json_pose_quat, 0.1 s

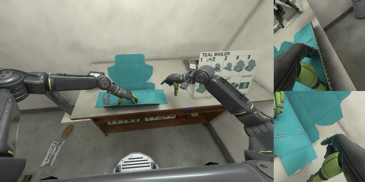R 494 -240 909, 8 4 -100, 82 57 9, 71, tips 15 -12 123, 15 105 124, 6 43 74, -10 40 66, -21 39 60. L 438 35 840, 0 1 -100, -7 100 1, 96, tips 14 12 123, 21 -102 125, 4 -106 126, -13 -107 122, -28 -104 102. Base. Head -4 49. Camera 101 -7 1353, 66 -4 -75, -7 -100 0
{"right": {"position": [0.494, -0.240, 0.909], "rotation": [0.024, 0.463, 0.886, 0.037], "gripper": 0.071, "thumb": [0.015, -0.012, 0.123], "index": [0.015, 0.105, 0.124], "middle": [0.006, 0.043, 0.074], "ring": [-0.010, 0.040, 0.066], "little": [-0.021, 0.039, 0.060]}, "left": {"position": [0.438, 0.035, 0.840], "rotation": [0.002, 0.036, -0.999, -0.004], "gripper": 0.096, "thumb": [0.014, 0.012, 0.123], "index": [0.021, -0.102, 0.125], "middle": [0.004, -0.106, 0.126], "ring": [-0.013, -0.107, 0.122], "little": [-0.028, -0.104, 0.102]}, "base": [0.000, 0.000, 0.000], "head": [-0.069, 0.850]}

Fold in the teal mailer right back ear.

{"right": {"middle": [0.006, 0.043, 0.075]}, "left": {"thumb": [0.016, 0.012, 0.123], "index": [0.021, -0.106, 0.124], "middle": [0.004, -0.106, 0.125]}, "base": [-0.008, 0.000, 0.000]}
